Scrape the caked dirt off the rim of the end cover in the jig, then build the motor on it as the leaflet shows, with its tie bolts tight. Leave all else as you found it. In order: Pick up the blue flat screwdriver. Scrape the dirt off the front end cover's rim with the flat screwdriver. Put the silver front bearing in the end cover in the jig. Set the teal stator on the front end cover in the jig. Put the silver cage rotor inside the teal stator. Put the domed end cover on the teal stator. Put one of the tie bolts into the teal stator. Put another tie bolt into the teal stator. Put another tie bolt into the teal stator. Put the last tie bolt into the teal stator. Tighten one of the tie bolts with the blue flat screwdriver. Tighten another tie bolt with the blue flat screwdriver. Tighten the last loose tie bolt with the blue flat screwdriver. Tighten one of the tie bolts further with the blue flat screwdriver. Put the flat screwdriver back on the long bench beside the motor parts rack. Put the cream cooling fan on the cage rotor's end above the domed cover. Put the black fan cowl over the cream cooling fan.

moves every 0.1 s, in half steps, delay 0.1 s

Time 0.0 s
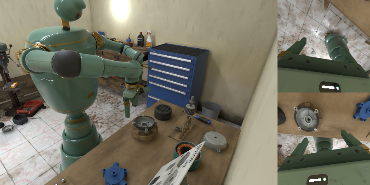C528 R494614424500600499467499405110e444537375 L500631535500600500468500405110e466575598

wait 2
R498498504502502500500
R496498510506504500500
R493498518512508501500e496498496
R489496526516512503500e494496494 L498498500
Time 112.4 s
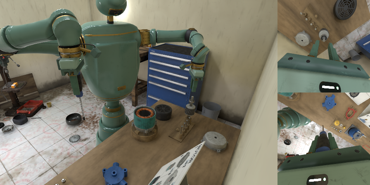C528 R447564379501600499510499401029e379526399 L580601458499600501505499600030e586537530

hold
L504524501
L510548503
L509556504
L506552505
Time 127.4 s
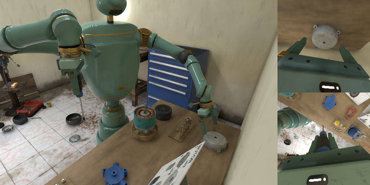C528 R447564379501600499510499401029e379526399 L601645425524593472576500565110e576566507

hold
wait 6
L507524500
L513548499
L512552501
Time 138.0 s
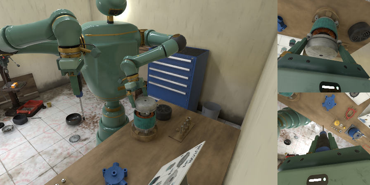C528 R447564379501600499510499401029e379526399 L505615442530593477561500579105e553540475

hold
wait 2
L502502501
L502506501
L502508501
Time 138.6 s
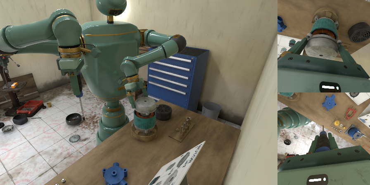C528 R447564379501600499510499401029e379526399 L505616442530593477561500579105e553540475

L500510503
L499510502
L499498502
L502492501
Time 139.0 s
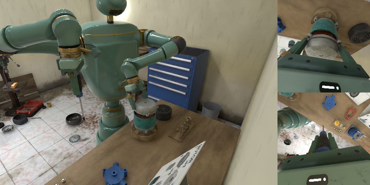C528 R447564379501600499510499401029e379526399 L505618443530593477561500579105e553541475

hold
hold
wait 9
L497498500
hold
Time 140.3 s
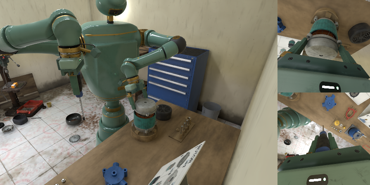C528 R447564379501600499510499401029e379526399 L505617442529593477561500579105e553541475

L499502502
L500506500
L500506500
L499506502
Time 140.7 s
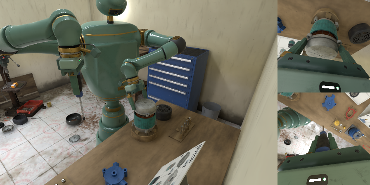C528 R447564379501600499510499401029e379526399 L505619442530593477561500579105e553542475

L499508502
L499510502
L499510502
L499508502
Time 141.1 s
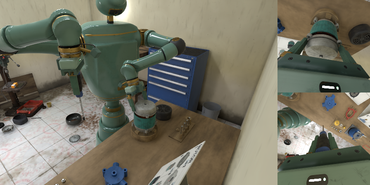C528 R447564379501600499510499401029e379526399 L505621442530593477561500579105e553544475

L499508502
L499506502
L502506501
L502508501
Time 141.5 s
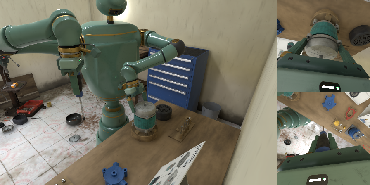C528 R447564379501600499510499401029e379526399 L505623442530593477561500579105e553546475

L499508502
L499498502
hold
hold
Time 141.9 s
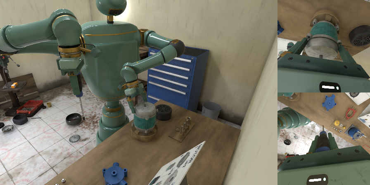C528 R447564379501600499510499401029e379526399 L505623442530593477561500579105e552546475

hold
hold
hold
hold
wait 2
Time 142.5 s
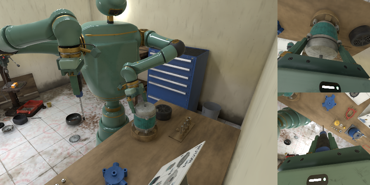C528 R447564379501600499510499401029e379526399 L505623442530593477561500579105e552546475

hold
hold
L500498500500500500514
hold
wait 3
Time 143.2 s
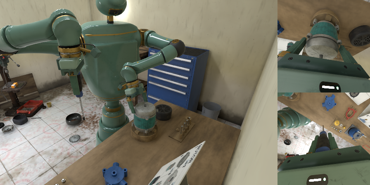C528 R447564379501600499510499401029e379526399 L505623442529593477561500579110e552546475

L502480501
L502454501
L499442502
L499446502
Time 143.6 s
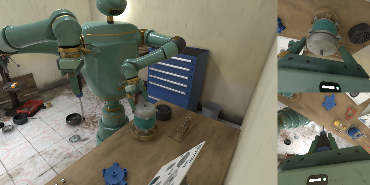C528 R447564379501600499510499401029e379526399 L505615442529593477561500579110e553539475

L500466500
L502488501
hold
hold
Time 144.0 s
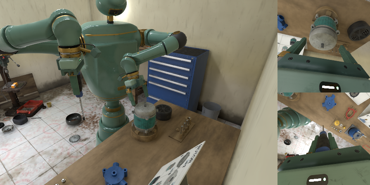C528 R447564379501600499510499401029e379526399 L505611442529593477561500579110e553535476

hold
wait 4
L517480500
L536466501500500500460
L555482503500494503460
